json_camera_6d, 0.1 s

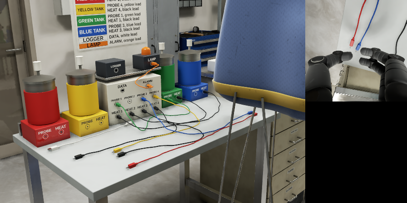R 479 -13 1717, 14 90 42, -84 -11 52, 18, tips 0 -21 159, 15 20 160, -15 19 160. Base. Camera 575, -3 -96 -28
{"arm": {"position": [0.479, -0.013, 1.717], "rotation": [-0.517, 0.427, -0.742, -0.844, -0.112, 0.524], "gripper": 0.018, "thumb": [0.000, -0.021, 0.159], "index": [0.015, 0.020, 0.160], "middle": [-0.015, 0.019, 0.160]}, "base": [0.000, 0.000, 0.000]}

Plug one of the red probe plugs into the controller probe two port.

{"arm": {"position": [0.487, 0.006, 1.707], "rotation": [-0.581, 0.409, -0.704, -0.800, -0.126, 0.587], "gripper": 0.018, "thumb": [0.000, -0.021, 0.159], "index": [0.015, 0.019, 0.160], "middle": [-0.015, 0.019, 0.160]}, "base": [0.000, 0.000, 0.000]}
